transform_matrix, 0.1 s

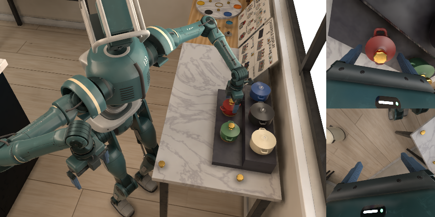R 275 -381 379, 0 0 -100, 0 100 0, 110. L 381 434 93, 0 0 -100, 75 -66 0, 100. Base. Camera 737 -598 1216, -41 52 -75, 78 63 1
right matrix: -1.000 0.000 0.000 0.275 0.000 1.000 0.000 -0.381 0.000 0.000 -1.000 0.379; gripper: 0.110
left matrix: 0.663 0.749 -0.001 0.381 0.749 -0.663 0.000 0.434 -0.001 -0.001 -1.000 0.093; gripper: 0.100
base: 0.000 0.000 0.000

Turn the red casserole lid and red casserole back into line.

left matrix: 0.663 0.749 -0.001 0.380 0.749 -0.663 0.000 0.434 0.000 -0.001 -1.000 0.084
